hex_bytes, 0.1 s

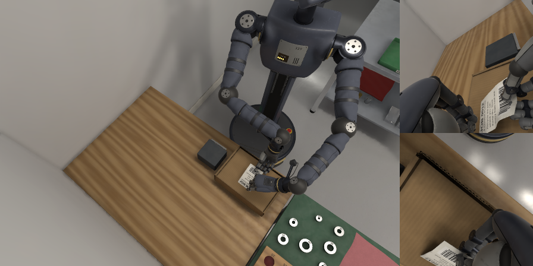R 215 1248 416, -56 47 -68, 30 88 36, 0, tips 15 40 124, 21 50 125, 3 51 125, -13 47 122, -27 49 109. L 203 1231 340, -21 97 7, 94 22 -27, 0, tips 15 -44 123, 21 -51 126, 5 -49 125, -12 -51 122, -27 -84 109. Base. Camera 1386, -4 89 44, 100 5 0

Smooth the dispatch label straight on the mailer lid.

80781A800800800800FFF8008008008008008008008008008008008008008008008117D981E800800800FFF800800800800800800800800800800800800800800800800800800
